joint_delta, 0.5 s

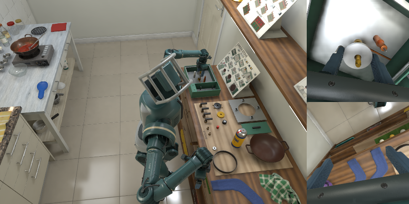R joints 42 94 -12 130 -67 110 -138, 271 -366 297, 0 0 -100, 0 100 0, 110. L joints 110 99 -119 77 -91 81 8, 290 666 90, 0 0 -100, 51 -86 0, 55. Torso joints 431. Base. Camera 139 -852 1390, -12 65 -75, 99 16 -1

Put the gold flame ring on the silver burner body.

R500499501500500502501500 L491496491496508483498513 B500500500
